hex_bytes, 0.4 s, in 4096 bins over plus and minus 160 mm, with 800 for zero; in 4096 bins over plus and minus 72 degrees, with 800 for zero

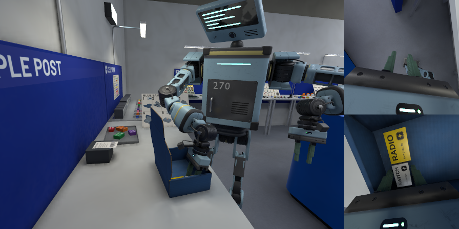R 94 436 616, -23 97 -8, -30 1 95, 49. L 529 321 599, -12 96 -24, -91 0 42, 30. Base. Camera 460, 1 25 97, 100 -3 0

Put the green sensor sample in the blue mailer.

7FA7FD80780080080081A800800800800800800BA2800800800
